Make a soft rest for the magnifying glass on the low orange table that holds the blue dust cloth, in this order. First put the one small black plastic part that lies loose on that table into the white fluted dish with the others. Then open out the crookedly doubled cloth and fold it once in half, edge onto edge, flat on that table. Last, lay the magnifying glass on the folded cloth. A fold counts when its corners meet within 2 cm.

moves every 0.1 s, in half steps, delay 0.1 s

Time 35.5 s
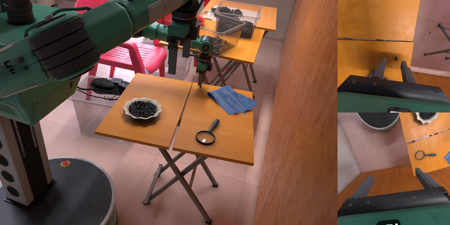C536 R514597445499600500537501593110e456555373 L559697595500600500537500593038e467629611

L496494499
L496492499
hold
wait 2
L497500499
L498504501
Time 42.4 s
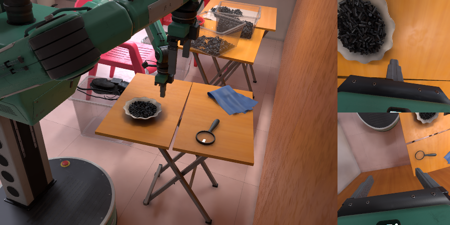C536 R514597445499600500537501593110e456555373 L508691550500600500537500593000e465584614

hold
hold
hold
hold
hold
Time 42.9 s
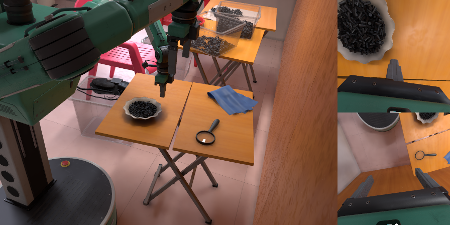C536 R514597445499600500537501593110e456555373 L508691550500600500537500593000e465584614

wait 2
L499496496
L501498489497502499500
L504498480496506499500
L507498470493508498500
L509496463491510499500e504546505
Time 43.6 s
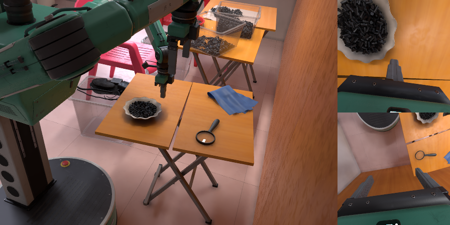C536 R514597445500600500537501593110e456555373 L508691547501600498539501592000e465589615

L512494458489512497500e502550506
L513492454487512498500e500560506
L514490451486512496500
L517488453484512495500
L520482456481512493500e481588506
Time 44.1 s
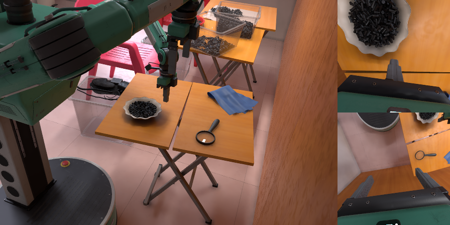C536 R514597445500600500537501593110e456555373 L512690535502599487549510587000e464605616

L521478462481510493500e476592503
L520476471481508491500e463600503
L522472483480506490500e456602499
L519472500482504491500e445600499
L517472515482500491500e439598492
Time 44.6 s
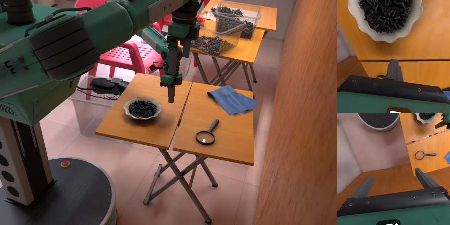C536 R514598445499600500537501593110e456555373 L518684528507595470556521580000e454630617

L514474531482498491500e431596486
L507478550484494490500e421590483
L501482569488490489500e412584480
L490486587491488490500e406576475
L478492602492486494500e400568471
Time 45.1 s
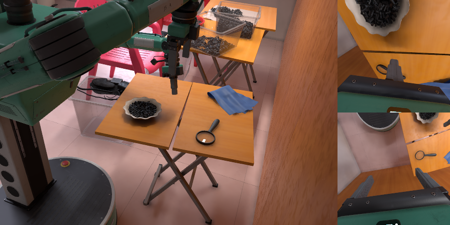C536 R514598445499600500537501593110e456555373 L520679541516589457555528579000e432653612

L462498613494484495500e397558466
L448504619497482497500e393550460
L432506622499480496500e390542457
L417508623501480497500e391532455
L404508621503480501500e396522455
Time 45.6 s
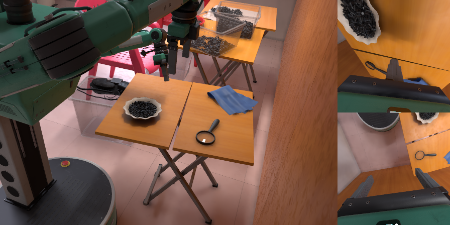C536 R514598445499600500537501593110e456555373 L507679572527586456543530585000e403666601

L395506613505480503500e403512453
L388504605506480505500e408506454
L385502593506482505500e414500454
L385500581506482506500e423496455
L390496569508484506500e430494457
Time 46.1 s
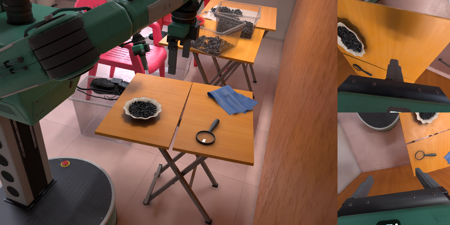C536 R514597445499600500537501593110e456555373 L479681599532588464527528592000e378668589

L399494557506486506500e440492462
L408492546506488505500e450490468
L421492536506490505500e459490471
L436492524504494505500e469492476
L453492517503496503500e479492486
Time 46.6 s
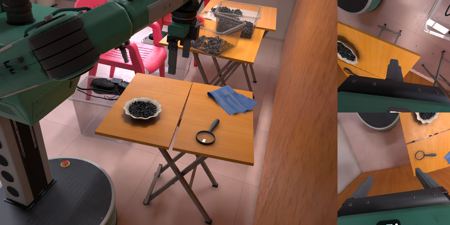C536 R514597445499600500537501593110e456555373 L455680612531591472515524596000e365665580

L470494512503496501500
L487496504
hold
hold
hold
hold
